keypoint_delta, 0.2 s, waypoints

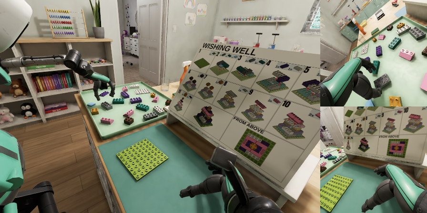R 110 328 233, -49 72 50, 72 0 70, 96, tips 15 -12 123, 21 106 124, 4 106 125, -13 107 122, -28 104 102. L -273 320 679, 0 100 0, -68 0 -74, 56, tips 15 -11 124, 24 -83 126, 6 -82 125, -10 -40 66, -22 -39 60. Camera 393, 2 48 88, 100 -4 0

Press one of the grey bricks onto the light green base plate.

R500502500499499500499500500 L500502500497499497503500504t500500500i500500500m500501500r500500500l500501500
